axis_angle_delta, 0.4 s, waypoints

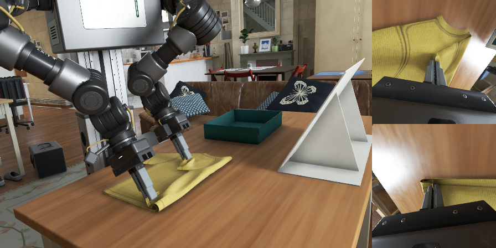R 510 -136 26, 47 15 -87, -82 -27 -50, 2. L 370 66 28, 46 15 -87, 83 27 49, 2. Base. Camera 1067 -393 338, -80 54 -24, 57 81 -8

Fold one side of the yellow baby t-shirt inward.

right position: 0.3 0.1 0.2; gripper: 2.2
left position: 0.3 0.1 0.1; rotation: -0.04 0.98 0.17 0.3; gripper: 2.2
base: 0.0 0.0 0.0
